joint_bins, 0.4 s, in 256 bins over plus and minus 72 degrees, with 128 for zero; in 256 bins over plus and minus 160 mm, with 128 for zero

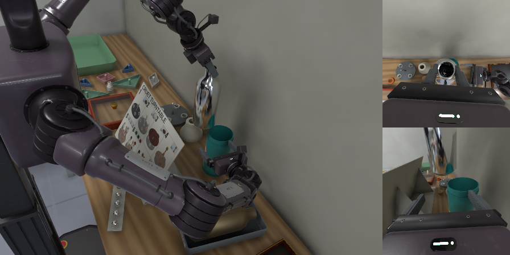R joints 68 48 -107 73 11 57 65, 556 -108 981, 8 98 -17, 100 -8 0, 110. L joints 132 15 -108 98 -71 4 -11, 562 6 1241, 57 -4 -82, -8 -100 0, 41. Torso joints 811. Base. Camera 81 -700 1697, 40 66 -64, 89 -46 8

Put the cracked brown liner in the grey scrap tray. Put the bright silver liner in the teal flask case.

125 118 133 109 127 137 130 255 128 128 128 128 128 128 128 73 128 128 128 128
